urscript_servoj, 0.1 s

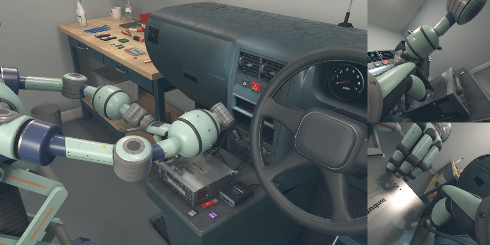R joints 73 46 -65 58 112 -76 -93, 656 -331 47, 28 4 -96, -5 100 3, 0, tips 15 35 124, 16 54 126, 6 44 66, -10 42 58. L joints 75 -6 -92 71 -133 12 -151, 523 -334 75, 19 -58 -79, -24 75 -61, 0, tips 14 -43 123, 21 -51 126, 4 -49 124, -12 -51 122. Torso joints 307. Camera 0 -1102 713, 51 71 -49, 80 -60 -2
servoj([1.2780, 0.8099, -1.1413, 1.0064, 1.9543, -1.3283, -1.6297]) # right
rq_move(255) # right
set_thumb([0.015, 0.035, 0.124]) # right
set_index([0.016, 0.054, 0.126]) # right
set_middle([0.006, 0.044, 0.066]) # right
set_ring([-0.010, 0.042, 0.058]) # right
servoj([1.3153, -0.1017, -1.6006, 1.2463, -2.3230, 0.2060, -2.6320]) # left
rq_move(255) # left
set_thumb([0.014, -0.043, 0.123]) # left
set_index([0.021, -0.051, 0.126]) # left
set_middle([0.004, -0.049, 0.124]) # left
set_ring([-0.012, -0.051, 0.122]) # left
set_torso([0.307])

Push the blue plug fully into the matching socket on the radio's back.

servoj([1.2786, 0.8107, -1.1413, 1.0081, 1.9540, -1.3285, -1.6281]) # right
set_thumb([0.016, 0.040, 0.122]) # right
set_index([0.017, 0.048, 0.123]) # right
servoj([1.3115, -0.0988, -1.5982, 1.2501, -2.3266, 0.2071, -2.6329]) # left
set_thumb([0.015, -0.048, 0.121]) # left
set_index([0.020, -0.045, 0.124]) # left
set_middle([0.004, -0.048, 0.124]) # left
